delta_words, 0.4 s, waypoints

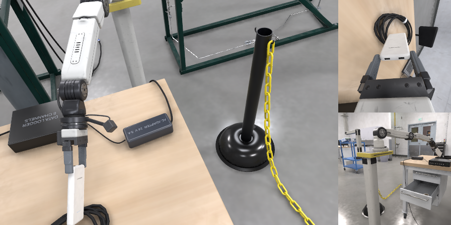R -295 599 362, -2 63 -77, -2 -77 -63, 68. Camera 1084, -8 75 65, 99 10 0

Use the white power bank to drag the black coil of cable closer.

R left 1 up 2 away 14 tipaway 7 close 10
